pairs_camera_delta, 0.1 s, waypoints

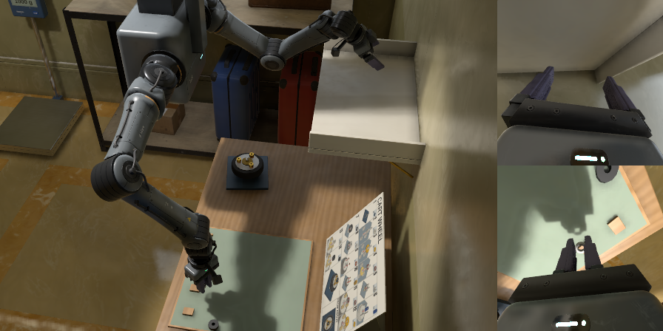R -137 369 1644, 2 72 69, -69 51 -52, 19. L 441 -383 1841, 66 32 67, -5 -88 47, 94. Base. Camera 1459, -2 -73 -69

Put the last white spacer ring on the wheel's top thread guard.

R: position x=+18 y=-84 z=+38 rotation rx=+0.0 ry=+2.6 rz=+2.3 grip=-9 | L: position x=+0 y=+0 z=+0 rotation rx=+0.0 ry=-0.3 rz=+0.2 | base forward=+0 left=-1 turn_left=+0.0
